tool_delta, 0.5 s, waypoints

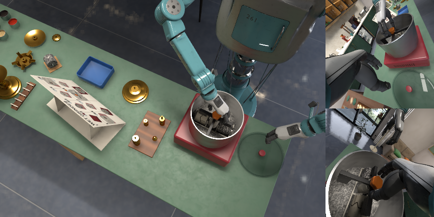R 221 1107 460, -1 100 0, 70 1 -71, 57, tips 15 11 124, 21 82 125, 4 83 126. L 453 1078 339, 0 100 0, 99 0 16, 55, tips 15 -11 125, 21 -82 126, 5 -82 126. Base. Camera 1360, -1 92 40, 100 2 0

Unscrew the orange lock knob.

R501501500500501560501t500500500i500500500m500500500 L500500500500500500501t500500500i500500500m500500500 B500500500
